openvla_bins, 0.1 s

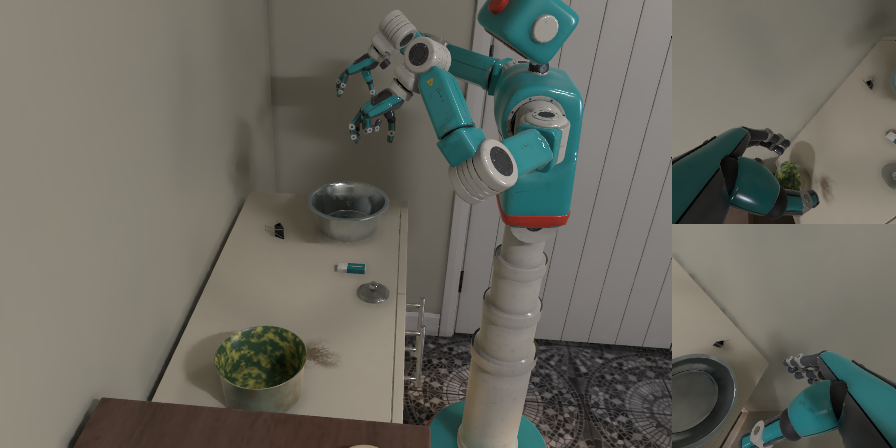R 45 -281 1394, -1 85 52, -98 -12 18, 63, tips 10 -8 81, 14 69 82, 3 70 83, -8 70 80, -19 69 68. L 66 -149 1106, -1 85 52, 100 2 -2, 45, tips 10 -5 83, 16 -59 83, 4 -60 83, -7 -26 43, -14 -26 39. Camera 812, 1 -86 -52

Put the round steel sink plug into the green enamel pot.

134 120 142 128 132 131 255 128 128 128 128 128 128 128 128 128 128 128 128 128 128 128 129 131 134 128 125 126 188 128 134 129 128 125 128 128 126 128 129 128 128 128 128 128
